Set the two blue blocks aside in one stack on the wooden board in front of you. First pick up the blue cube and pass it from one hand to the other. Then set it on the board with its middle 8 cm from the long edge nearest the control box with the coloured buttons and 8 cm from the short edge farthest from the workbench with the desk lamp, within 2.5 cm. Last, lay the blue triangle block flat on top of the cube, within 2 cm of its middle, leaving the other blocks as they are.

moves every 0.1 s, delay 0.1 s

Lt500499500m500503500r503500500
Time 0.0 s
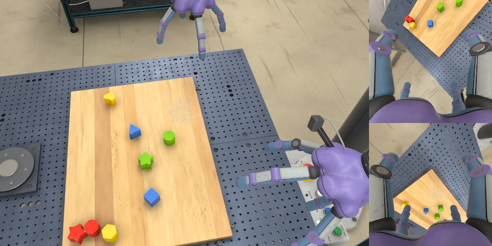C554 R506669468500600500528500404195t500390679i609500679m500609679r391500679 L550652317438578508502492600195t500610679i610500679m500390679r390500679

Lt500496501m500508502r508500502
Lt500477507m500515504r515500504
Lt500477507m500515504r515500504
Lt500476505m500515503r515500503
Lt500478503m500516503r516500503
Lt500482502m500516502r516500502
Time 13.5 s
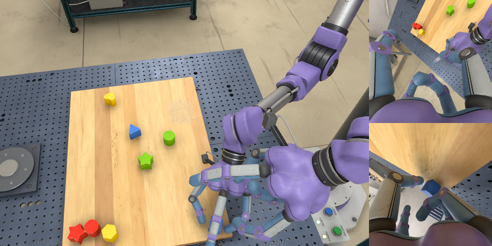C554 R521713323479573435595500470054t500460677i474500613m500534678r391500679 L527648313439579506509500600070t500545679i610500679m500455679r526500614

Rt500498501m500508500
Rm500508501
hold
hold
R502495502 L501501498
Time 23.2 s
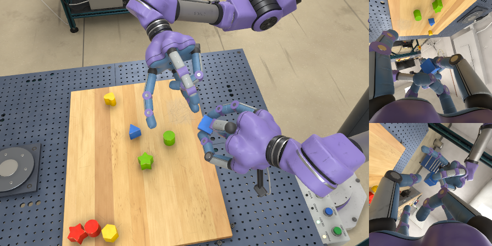C554 R505642370542539418496411455070t500455679i474500613m500545679r391500679 L514647356437547562453542422028t500523679i610500679m500475680r526500614

R510507483499501500500
R511508480
R511509481499501500500
R508508484
R506506489
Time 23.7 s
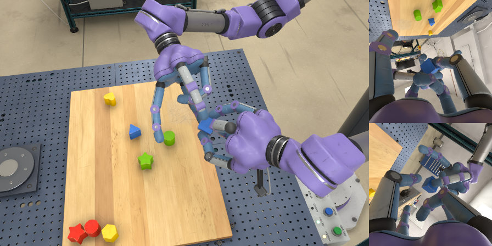C554 R511646362542538417495410456070t500455679i474500613m500545679r391500679 L514647356437547562453542422028t500523679i610500679m500475680r526500614

R503503493
hold
hold
hold
Rt500511501m500493501
Rt500508503m500494501
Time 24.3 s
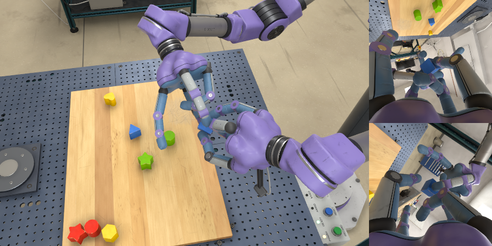C554 R512647359541538417495410456070t500455679i474500613m500545679r391500679 L514647356437547562453542422028t500523679i610500679m500475680r526500614

Rt500508502m500494501
Rt500512500m500494501
Rt500514498m500494501
Rm500494501
Rm500492499
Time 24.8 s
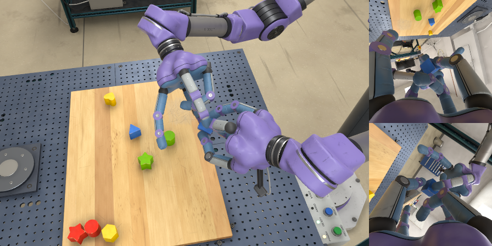C554 R512647359541538417495410456047t500470681i474500613m500537681r391500679 L514647356437547562453542422028t500523679i610500679m500475680r526500614

Rt500506497m500491498
Rt500507496m500490498
Rt500508495m500493498
Rt500508496m500493498
Rt500508496m500489496
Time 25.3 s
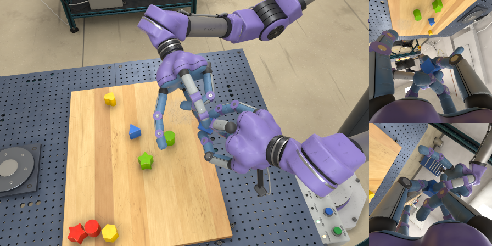C554 R512647359541538417495410456030t500478679i474500613m500527681r391500679 L514647356437547562453542422028t500522679i610500679m499475680r526500614

Rt500508497m500488495
Rm500487494
Rt500508498m500486494 Lt500509499m500494500
Rt500509497m500486493 Lt500508498
Lt500508498m499494499
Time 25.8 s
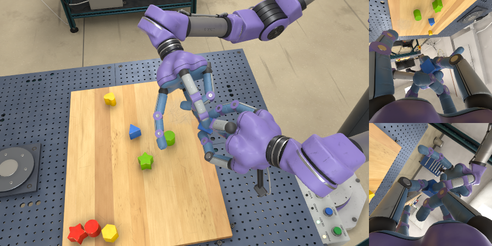C554 R512647359541538417495410456029t500477679i474500613m500525680r391500679 L514647356437547562453542422030t500523679i610500679m499474680r526500614

R500500500 Lt500510498m500494499
Lt500514501m501494499
Lt500513502m501493499
Lm501492500
Lm501491501
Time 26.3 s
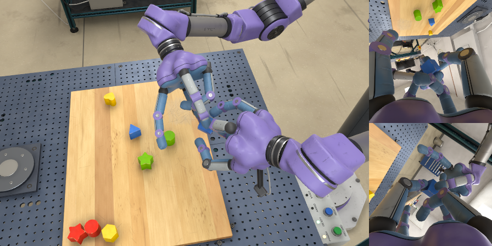C554 R512647359541538417495410456028t500477680i474500613m500525680r391500679 L514647356437547562453542422058t500542678i610500679m499465678r526500614

Lm501493501
hold
hold
R497499504500500501500
R492500509501502502500
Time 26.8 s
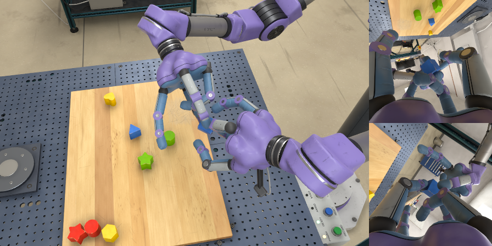C554 R512647359541538417496410456028t500477680i474500613m500525680r391500679 L514647356437547562453542422070t500545678i610500679m500456679r526500614

R482507516503505506500
R474515520505508510500
R473521521506509513500
R476524521508510514500
R481524523509510515500
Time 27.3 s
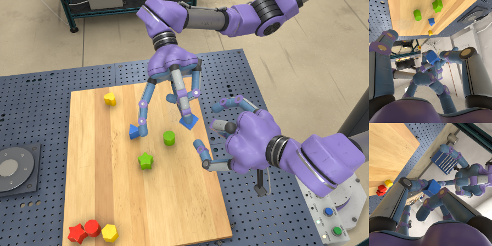C554 R500654368525550417504414450028t500477680i474500613m500525680r391500679 L514647356437547562453542422070t500545678i610500679m500456679r526500614

R484524525509509515500
R487524528510509514500
R490524530511508514500
R493524533511507514500
R495523536512506514500
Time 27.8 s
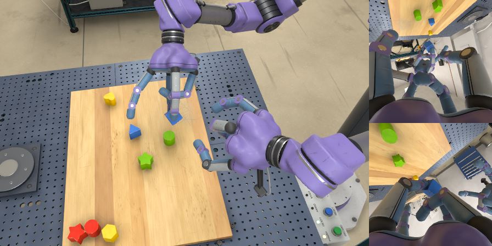C554 R492666381499565424516425435028t500477680i474500613m500525680r391500679 L514647356437547563453542422070t500545678i610500679m500456679r526500614

R497523538512506513500
R498522540513506513500
R500523542514505512500
R502523544514504512500
R503523545514503512500
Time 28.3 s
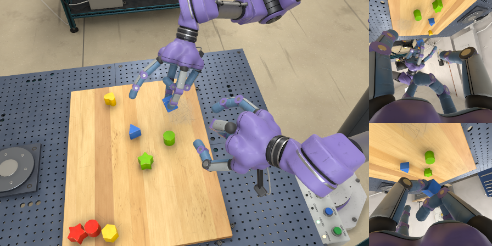C554 R489680404472578444525450417028t500477680i474500613m500525680r391500679 L514647356437547563453542422070t500545678i610500679m500456679r526500614

R504523546515503512500
R506524547515503511500
R506526547515502511500
R506528545515502510500
R506529541514502509500
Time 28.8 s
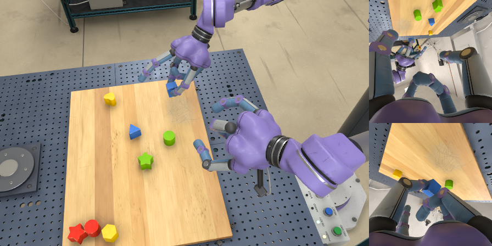C554 R490693430452581467528479406028t500477680i474500613m500525680r391500679 L514647357437547563453542422070t500545678i610500679m500456679r526500614

R505528532511501507500
R504525524508501505500
R502519513505501503500
R501512505
R500506501
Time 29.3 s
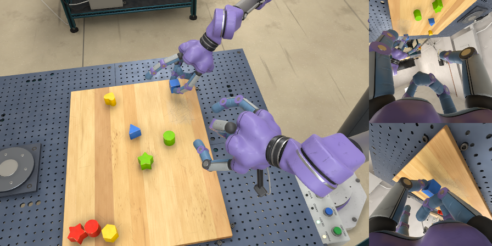C554 R492706444443579480528496404028t500477680i474500613m500525680r391500679 L514647356437547562453542422070t500545678i610500679m500456679r526500614

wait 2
R500500500
hold
R500501500
R500503500500500501500
R500506501
R500510501501500502500
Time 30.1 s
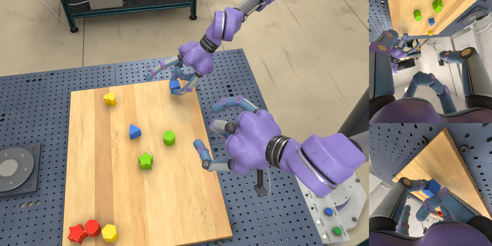C554 R492707444442579481528497404028t500477680i474500613m500525680r391500679 L514647356437547562453542422070t500545678i610500679m500456679r526500614

R500511500
R500510500
R500508500500500501500
R500505500
R500502500
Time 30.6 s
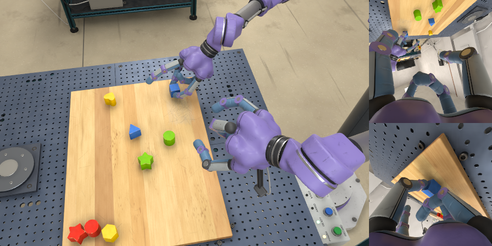C554 R492712444441578481528498404028t500477680i474500613m500525680r391500679 L514647356437547562453542422070t500545678i610500679m500456679r526500614

R500501500
hold
hold
Rt500492499m500506500
hold
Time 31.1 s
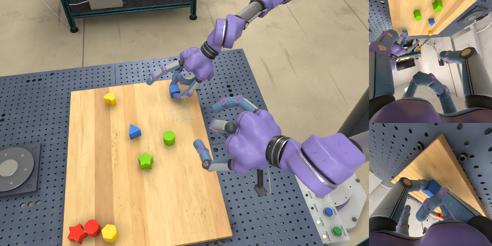C554 R492713444440578481528498404028t500477680i474500613m500525680r391500679 L514647356437547562453542422070t500545678i610500679m500456679r526500614

R500500500t500492498m500506500
Rt500490499m500507500
Rt500493500
Rt500497501
Rt500501501
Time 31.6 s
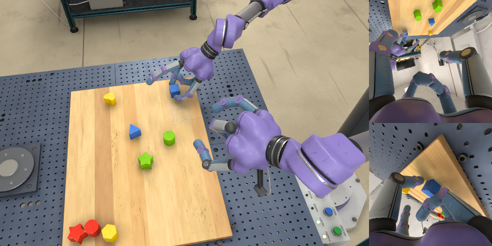C554 R492713444440578481528498404050t500464678i474500613m500533679r391500679 L514647356437547562453542422070t500545678i610500679m500456679r526500614

Rt500502500
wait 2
R502496500
R504489500
R505476499500499500500
R504465494500498501500
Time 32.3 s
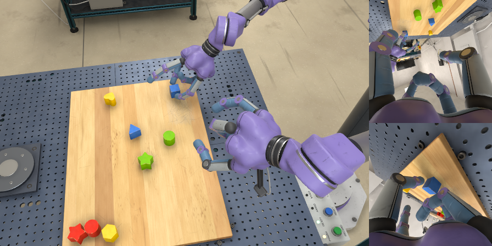C554 R493709444440578481528498404050t500465679i474500613m500535679r391500679 L514647356437547563453542422070t500545678i610500679m500456679r526500614

R495462483501495501500
R484465472501494501500
R475475465500493501500
R472484460500493502500
R470493458500493502500
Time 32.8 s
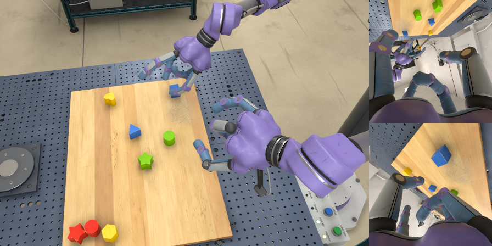C554 R488693433441577477536499407050t500465679i474500613m500535679r391500679 L514647356437547562454542422070t500545678i610500679m500456679r526500614

R469500457500493502500
R468507459499494502500
R468512462499495502500
R472518469500497502500
R478520477500498502500
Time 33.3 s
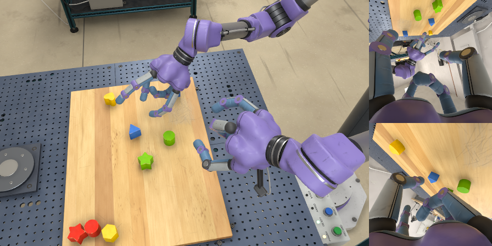C554 R470695409443576468548499412050t500465679i474500613m500535679r391500679 L514647356437547562454542422070t500545678i610500679m500456679r526500614

R485517486 L500500500
R491512494
R497508498
R499504500
hold
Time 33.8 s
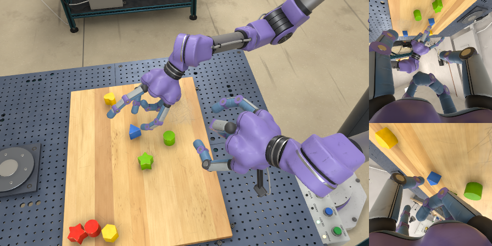C554 R464701404443575467549500413050t500465679i474500613m500535679r391500679 L514647356437547562453542422070t500545678i610500679m500456679r526500614

hold
hold
R498505499
R495510498
R492516496
R490519495
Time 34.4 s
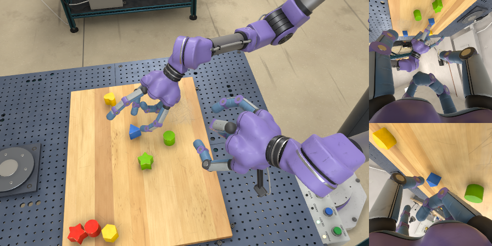C554 R463704403442575468549500413050t500465679i474500613m500535679r391500679 L514647356437547562453542422070t500545678i610500679m500456679r526500614

R491519494
R492516496
R495510497
R497506498
R499503499
